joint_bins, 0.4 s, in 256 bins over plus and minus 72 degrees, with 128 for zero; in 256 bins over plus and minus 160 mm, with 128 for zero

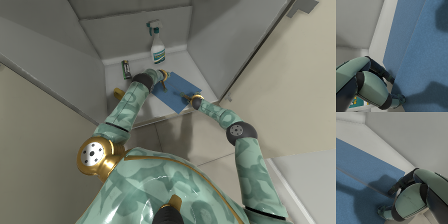R joints 90 -17 44 50 68 34 -59, 520 94 13, 11 41 -90, 97 -26 0, 16, tips 14 20 105, 13 59 106, 5 37 62. L joints 96 9 -8 47 -17 -3 -15, 581 317 12, 13 47 -87, -97 26 -1, 14, tips 12 -20 105, 12 -56 106, 5 -37 63. Torso joints 22. Camera 110 31 577, 42 22 -88, 47 -89 0

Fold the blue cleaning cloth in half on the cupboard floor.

128 128 128 128 128 128 128 12 128 133 128 128 122 128 128 128 128 128 128 128 128 128 128 128 5 128 124 128 129 134 128 128 128 128 128
